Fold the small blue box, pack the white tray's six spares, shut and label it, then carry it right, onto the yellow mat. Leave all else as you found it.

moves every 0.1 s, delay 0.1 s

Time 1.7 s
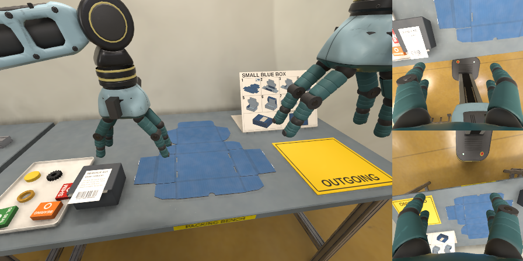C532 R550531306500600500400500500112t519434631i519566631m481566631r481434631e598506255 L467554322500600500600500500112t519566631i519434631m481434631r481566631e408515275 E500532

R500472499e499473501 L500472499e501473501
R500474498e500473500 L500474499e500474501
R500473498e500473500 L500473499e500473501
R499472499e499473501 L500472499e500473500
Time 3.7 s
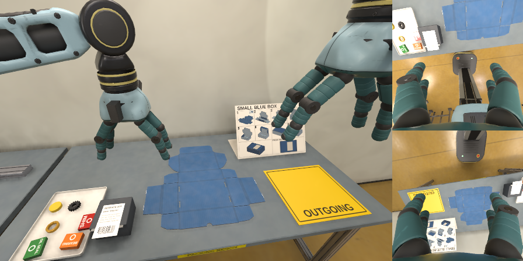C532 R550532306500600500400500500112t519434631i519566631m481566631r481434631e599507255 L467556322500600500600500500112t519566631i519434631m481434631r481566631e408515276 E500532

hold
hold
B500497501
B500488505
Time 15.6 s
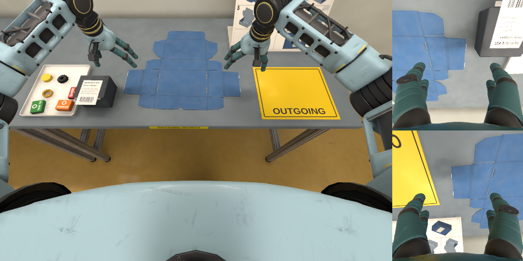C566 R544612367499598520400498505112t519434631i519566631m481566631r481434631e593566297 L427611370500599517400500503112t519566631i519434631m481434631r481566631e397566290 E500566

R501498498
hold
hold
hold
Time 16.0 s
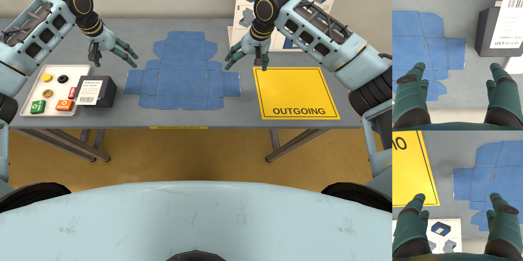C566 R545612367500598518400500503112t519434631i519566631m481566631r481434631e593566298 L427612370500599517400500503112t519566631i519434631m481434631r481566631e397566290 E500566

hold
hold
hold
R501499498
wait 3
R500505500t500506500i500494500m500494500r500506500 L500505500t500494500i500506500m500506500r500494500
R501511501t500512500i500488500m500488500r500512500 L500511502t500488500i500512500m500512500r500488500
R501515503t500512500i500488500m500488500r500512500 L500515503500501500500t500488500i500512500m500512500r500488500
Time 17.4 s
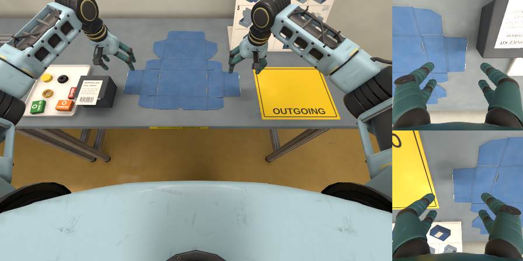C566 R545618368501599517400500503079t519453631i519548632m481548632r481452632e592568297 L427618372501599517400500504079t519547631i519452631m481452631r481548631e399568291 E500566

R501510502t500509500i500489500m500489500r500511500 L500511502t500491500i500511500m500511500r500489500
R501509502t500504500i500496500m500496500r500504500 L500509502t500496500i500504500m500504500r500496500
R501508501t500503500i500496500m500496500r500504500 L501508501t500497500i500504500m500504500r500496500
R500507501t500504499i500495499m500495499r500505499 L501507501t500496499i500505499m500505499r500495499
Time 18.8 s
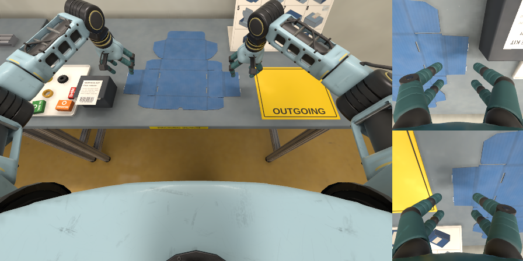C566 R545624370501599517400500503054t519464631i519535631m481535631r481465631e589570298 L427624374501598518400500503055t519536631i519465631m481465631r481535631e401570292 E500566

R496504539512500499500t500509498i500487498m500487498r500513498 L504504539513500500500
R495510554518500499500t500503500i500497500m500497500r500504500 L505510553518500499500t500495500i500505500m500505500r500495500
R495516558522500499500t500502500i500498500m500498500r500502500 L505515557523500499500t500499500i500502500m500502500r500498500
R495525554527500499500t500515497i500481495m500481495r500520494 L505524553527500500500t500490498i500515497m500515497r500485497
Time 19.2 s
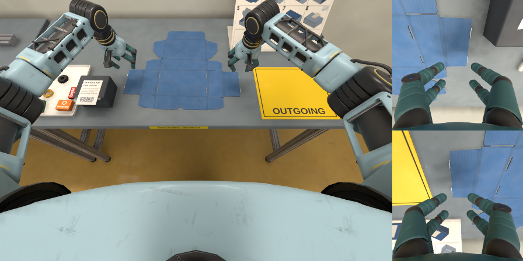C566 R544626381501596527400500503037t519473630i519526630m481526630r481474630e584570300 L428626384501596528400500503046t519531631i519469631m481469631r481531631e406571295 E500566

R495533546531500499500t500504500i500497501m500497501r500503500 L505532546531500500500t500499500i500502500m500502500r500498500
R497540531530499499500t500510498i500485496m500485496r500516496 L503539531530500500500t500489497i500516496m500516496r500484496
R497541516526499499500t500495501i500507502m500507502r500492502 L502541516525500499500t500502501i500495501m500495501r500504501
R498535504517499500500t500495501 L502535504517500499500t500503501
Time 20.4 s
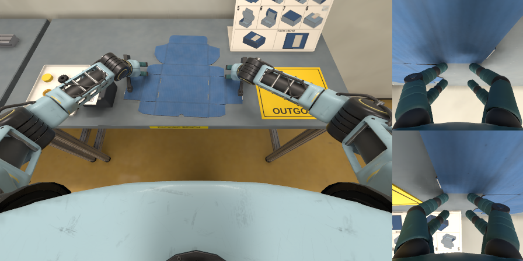C566 R546644385501574568400499502032t518476631i519525631m481523631r481476631e592582291 L434644389502573568400500503038t518528631i519474630m481473631r481528631e402584285 E500566

R514506451 L514506454t501500500i500495501
R514507451498499499500i500499501 L514506454i500494501
R513507451 L514506455i500493502
R512507454498499499500i500499500 L514506455499499500500i500493502
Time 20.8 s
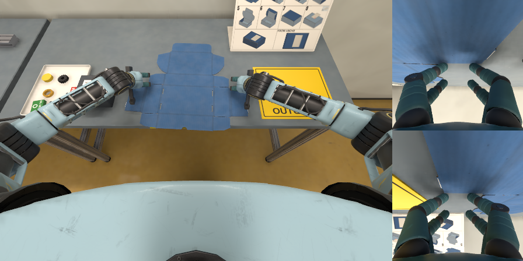C566 R550644369500574568400499501032t518477631i519525631m481523631r481476631e603582282 L438644375501573568400500502037t518528631i519475630m481472631r481528631e396586276 E500566

R511507459 L514506456t502500500i500492502
R509507468t501498500 L513506459
R506506477 L512506464i500492501
R504506486i500502501 L510507472i500491501
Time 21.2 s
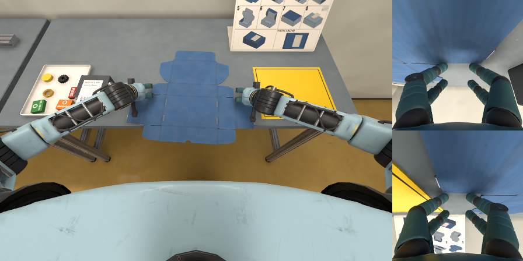C566 R553644356500574568400500500029t518477631i519522631m481523631r481476631e610580274 L442644361501573568400500501037t519528631i519475631m481472631r481528631e391586270 E500566

Ri500504501 L508507480i500490501
L506507487i500489502
Ri500506502 L504507491498500500500i500488502
Ri500507502 Li500486502
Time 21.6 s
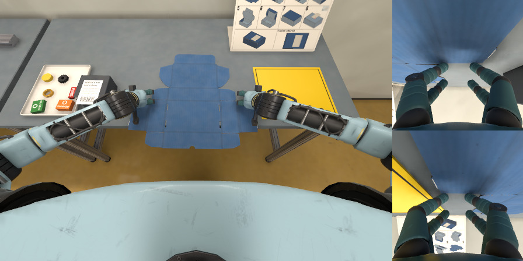C566 R554644353500574567400500500027t518476631i519520630m481523631r481476631e612580272 L444644355500573569400500500037t519529631i519476630m481472631r481528631e390586266 E500566

Ri500508502 Lt500498500i500485502
Ri500509502 Li500484502
Rt502497501i500510502
R502503497496508506500t502484501i500523501m500512501r500489500 L503496495493501500500t500511500i500470499m500488500r500512500
R505496498489523516500t502479500i500529500m500515501r500486500 L503476497484501500500t500514500i500466498
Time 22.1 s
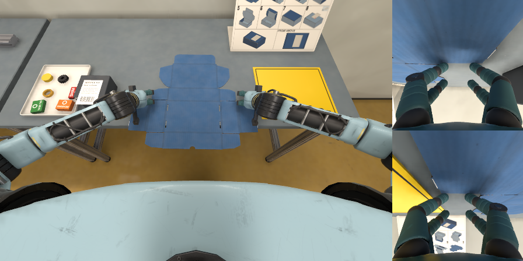C566 R554644353500574567400500501028t518476631i519521630m481524631r481475631e612580272 L444644354500573568400500500037t519529631i519476631m481472631r481528631e390586266 E500566

R508490501483537525500t502478499i500528498m500512500e496497509 L511466489476501500500t500515500i500465497m500490500
R510486504479545530500t501482499i500509499e496495511 L525471471471501501500t500505500i500487498
R510484506478547532500i500495500 L539485451471502501500t500499500i500508501
R508482506478547533500t499502500i500490501r500499500 L545494440474502501500i500515502
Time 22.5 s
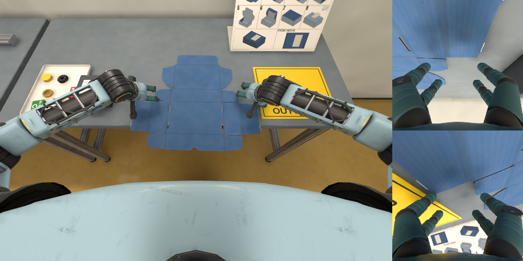C566 R556641353502586551412477542079t520453630i519548630m481537631r481462631e611579274 L449636348500588547400500500082t519543631i519445629m481461631r481539631e390582271 E500566

R507483506479548533500t499511501i500494501m500498500r500502500 L548497436477501500500t500498500i500513501
R507485507479548533500t499512501i500495500 L549498436479501500500e526514518
R508487509479548533500t500506500i500495500 L552499438478501500500
R508489511479547533500t500503500i500495500m500495500r500505500 L554500441477501501500
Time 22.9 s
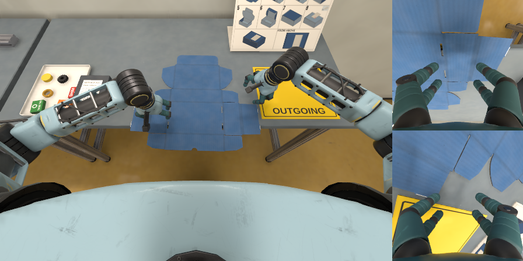C566 R559636356489595530461469587061t519462631i519539631m481536631r481463631e609578277 L465635327501597523400500501065t519541631i519459631m481461631r481539631e396586277 E500566

R508491513479547532500t500511498i500481497m500481496r500519496 L553507448479501501500t500495500i500505500m500505500r500495500
R508492514479547532500t500501500i500499500m500501500r500500499 L548519458485501501500i500505500
R507492515479546533500r500495500 L539530470t500495500i500505500r500495500
R505492516479545534500 L529534480t500497500i500505500m500505499r500495500
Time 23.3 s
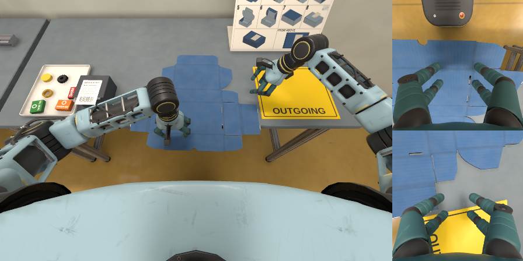C566 R561633360466592518523490597046t519467631i519530631m481529630r481471630e607580278 L482639310499600502400499502057t519536631i519463631m481464631r481536631e409593282 E500566

R497492518478542537500e489508505 L520530487t500485497i500522496m500522495r500478496
R486492520478538541500 L512523493t500494499i500509499m500509499r500491499
R473492521479535545500 L507514496t500502501i500497501m500496501r500504501
R464493521480533547500 Lm500488502r500511502
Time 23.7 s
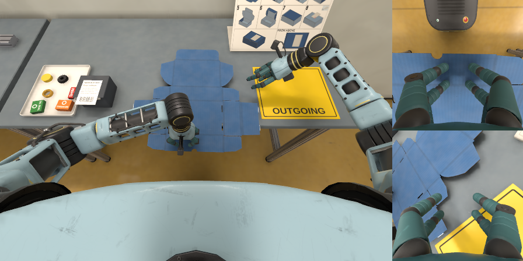C566 R558630366436575519561534572055t519464631i519535631m481536631r481465631e603583280 L488649306499600500400499502035t519527630i519476629m481477629r481523629e416597282 E500566

R460498520480532548500 L500503499m500488501r500511501
R461506518481532549500 L499501499m500494501r500509501
R467512515483530544500 Lm500499500
R474516510486525536500 Lr500506501
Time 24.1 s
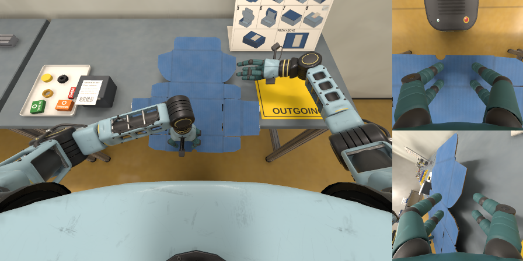C566 R545629374414537534549579536055t519464631i519535631m481536631r481465631e594592280 L489650306500600500400500502049t519533632i519468631m481465631r481533631e417598281 E500566

R483515506490517524500 Lm500502500
R490510502495509513500 Lr500503500
Lr500502500
Lr500501500
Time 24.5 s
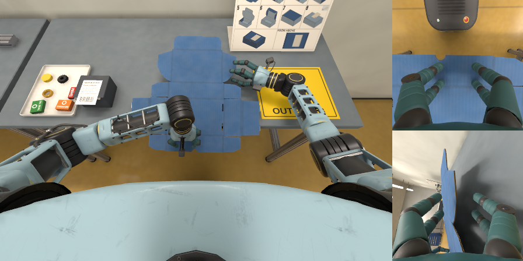C566 R540633377413518547530594519055t519464631i519535631m481536631r481465631e585599278 L489650306500600500400500502049t519533632i519467631m481467631r481536631e417598281 E500566

hold
Lr500500499
hold
R499499499 Lr500499500
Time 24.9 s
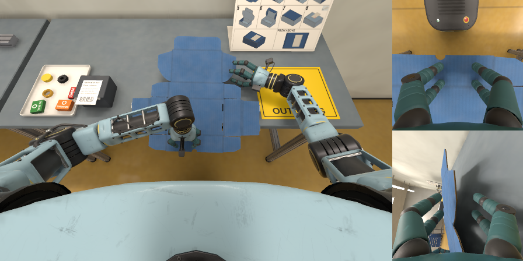C566 R540633377414518547529594519055t519464631i519535631m481536631r481465631e585600278 L489650306500600500400500502049t519533632i519467631m481467631r481536631e417598281 E500566

R498499499 Lr500498501
R498498500
Lr500497500
hold
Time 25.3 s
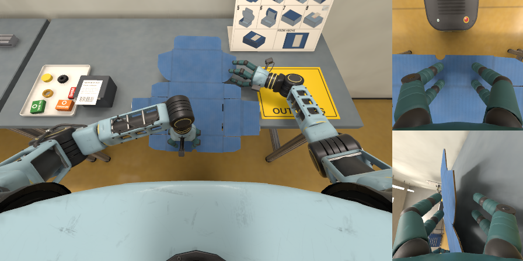C566 R540633377414518547529594519055t519464631i519535631m481536631r481465631e585600278 L489650306500600500400500502049t519533632i519467631m481467631r481535631e417598281 E500566

R499499499
Lr500497500
hold
R498500499
R489501504
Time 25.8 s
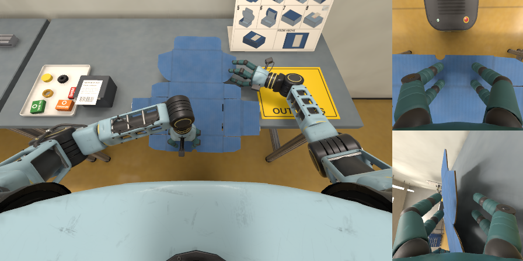C566 R539633377414518547530594519055t519464631i519535631m481536631r481465631e585600278 L489650306500600500400500502049t519533632i519467631m481467631r481534631e417598281 E500566

R480503510
R472505514
R471505515 L499498500
R479503510 L500485505r500497500
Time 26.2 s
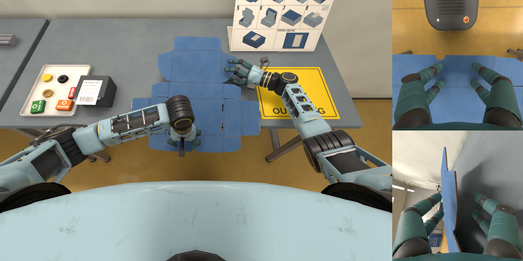C566 R534634380413517547529594519055t519464631i519535631m481536631r481465631e580599281 L489650306499600500400499502049t519533632i519467631m481467631r481533631e417598281 E500566

R489501505 L500473513
L499474527
L497483538r500501500
L495492547r500502500
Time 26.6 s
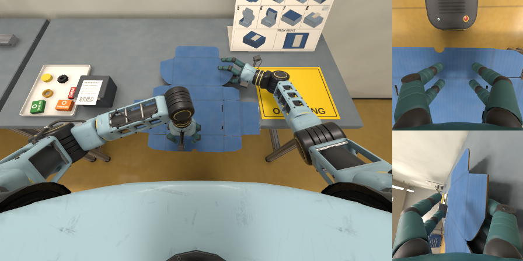C566 R529635382414518547529594519055t519464631i519536631m481536631r481465631e576598285 L489644310500600500400500502049t519533632i519467631m481467631r481531631e418596284 E500566

L495497549
L496502545
L497506537
L498512525
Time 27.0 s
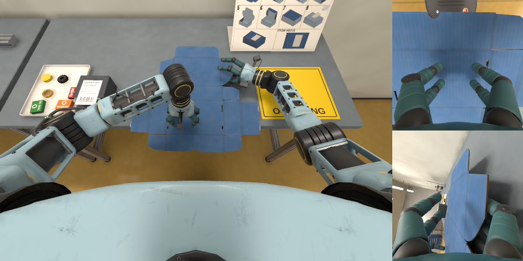C566 R529635382414518547530594519055t519464631i519536631m481536631r481465631e576598284 L488642326500600499400500502049t519533632i519467631m481467631r481532631e421592289 E500566

L499516514
L499516506
Ri500498499 L499513503
hold
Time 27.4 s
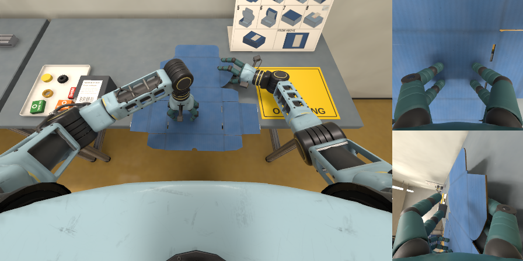C566 R529635382414518547530594519057t519464631i519537631m481536631r481465631e576598285 L487646333500600500400500502049t519533631i519467631m481467631r481533631e424592291 E500566

Rm500499500
Ri500497500 Lt499500500i500499500
Rm500498500
Ri500497500
Ri500497500
R502496496504499498500t500505500i500499500m500500499r500505500 Lm500499500
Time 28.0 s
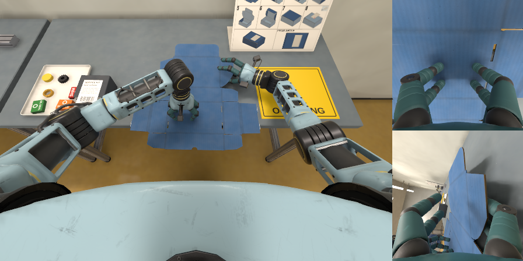C565 R529635383414518547529594519056t519464631i519537631m481536631r481465631e576598286 L487646334500600500400500503049t519533631i519468631m481467631r481533631e424592292 E500566

R507489489511495494500i500500501m500501500
R507481484517491491500t500505500i500500501r500505500
R503476482520487490500t500501500i500499500m500499500r500501500 Li500498501m500499501r500501500
R497476480521484491500t500508499i500484498m500484498r500513498e517498492
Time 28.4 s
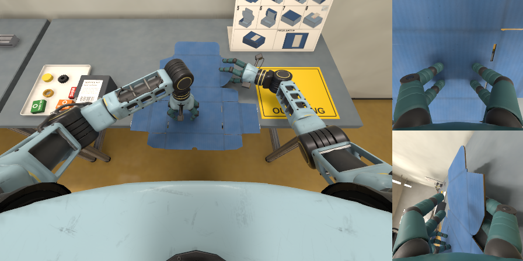C566 R531632380413518545534589529053t519469631i519539632m481538631r481469631e579599283 L487646334500600500400500502049t519533631i519467631m481467631r481533631e424592292 E500566

R494479476521483492500t500520494i500465490m500465490r500530490
R492484473521483493500t500530488i500451479m500451479r500543478
R491487471522484493500t500494502i500503501m500501501r500491503 Lr500500501
R491492470522485493500t500482506m500517506
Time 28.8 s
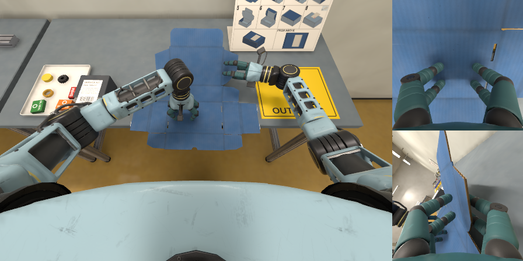C566 R529625372407518533535575556003t519489625i519508624m481513626r481496623e585599280 L487646334500600500400500503049t519533631i519468631m481468631r481533631e424592292 E500566

R490497469523485493500t500479506i500527508m500520506r500471509 Lm500498501
R492499471523486493500t500493501i500514503m500513502r500487502 Li500497501
R494502472523486492500i500506501
R496506473523486492500t500502499m500501500
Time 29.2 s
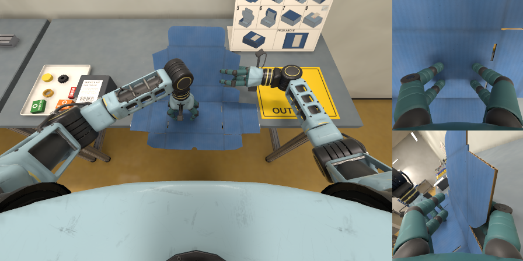C566 R527623362404518522529554579046t519470632i519532631m481534632r481472631e588601275 L487646334500600500400500503049t518533631i519467631m481467631r481533631e424592292 E500566

R498509473523486491500i500497500m500498500r500501500 Lm500498501
R499512475523487491500t500501500i500495500m500496500
R500515477523487491500i500494499m500495499 Li500497501
R501519480523489492500i500493499m500494499
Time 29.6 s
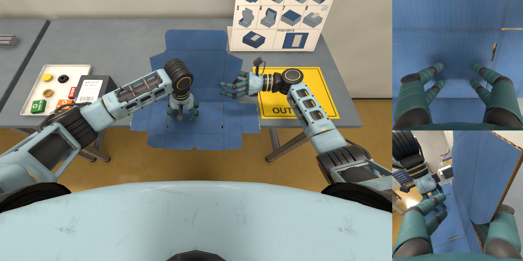C566 R526625353404524513520527594046t519472631i519534632m481535632r481472631e590602271 L487646334500600500400500503049t518533631i519467631m481467631r481533631e424592292 E500566

R501526482522490492500i500493499m500493499 Li500497501
R501531486518493494500i500493499m500493499
R500534492511495496500i500493499m500494499
R500532497i500492499m500494499 Lt500501501
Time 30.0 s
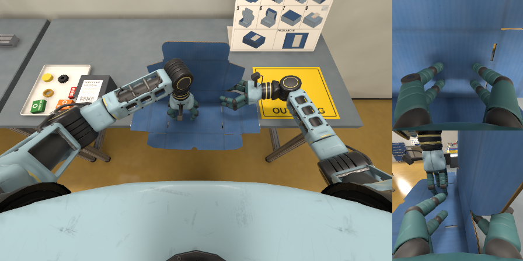C565 R527633347405529509510500600043t519472631i519531631m481531631r481472631e590603268 L487646334500600500400500503049t518533631i519467631m481467631r481533631e424592292 E500566

R499528499
R499522500i500492499
R499515500m500495500 Lt500501500m500498500
R499509500i500492499
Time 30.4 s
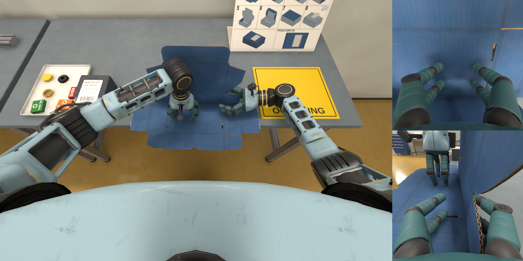C566 R527643346405530508507495600042t519472631i519530631m481529631r481472631e587605269 L487646334500600500400500503049t519533631i519467631m481467631r481533631e424592292 E500566

hold
Ri500491499 Li500497500
Lr500501500
R500508499r500500501 Li500497500
Lt500502500
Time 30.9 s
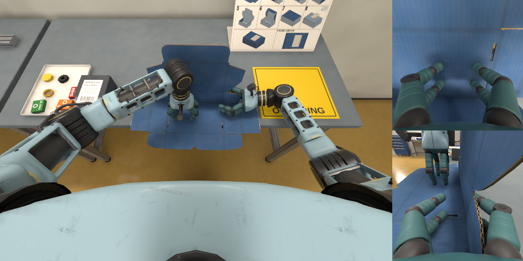C565 R527643347405529508507496600041t519472631i519529631m481528631r481472631e586605270 L487646335500600500400500503050t519533631i519467631m481467631r481533631e424592292 E500566

Ri500491498 L498506500t500504501i500494501m500496501r500503501
L493488496r500504501
R499508499 L486469492499497499500t500505501m500495501
Ri500491498m500497499 L476461494493484493500t500502500i500498500m500498500r500502500
L466466497486470487500t500499499i500502499m500501499r500500499
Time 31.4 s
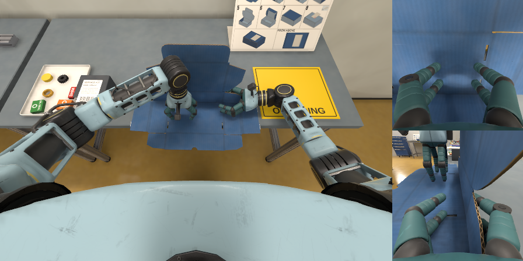C566 R527643346405529508507497600040t519472631i519528631m481527631r481471631e587604269 L485641333501600500400501500059t519537632i519462632m481463632r481536632e422591291 E500566

L456476501480459482500m500502499
Rm500498499r500501501 L449482504478454481500i500502500
L446486506478453480500
L446489506478453480500t500495500i500505500m500505500r500495500
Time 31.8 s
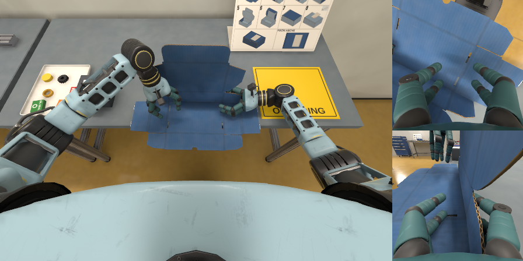C566 R527643346405530508507497600040t519472631i519528631m481527631r481471631e587604269 L471632333525596485412515454055t519535631i519464631m481465631r481535631e410591285 E500566

L451493507478452480500
Rr500501501 L458497509477452480500t500495500i500505500m500505500r500495500
L467503516477452480500t500499500i500501500m500501500r500499500
Rr500501501 L475509524478452480500t500491498i500514497m500514497r500486497
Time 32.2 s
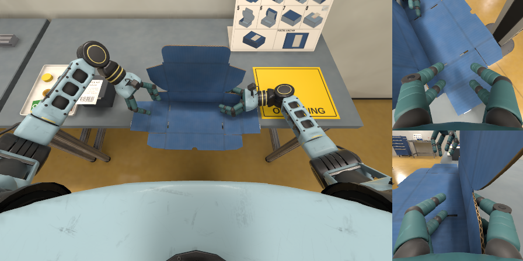C566 R527643346405530508507497600040t519472631i519528631m481528631r481472631e587604269 L456630336555582484454514412045t519530631i519469631m481469631r481531631e400592274 E500566

Rm500498500 L481516535478452480500t500498500i500503500m500503500r500497500
L488521540479455481500t500489498i500516496m500516496r500484496
L504520531485468487500t500503501i500497501m500496501r500504501e513510502
L519515516493482493500i500495501
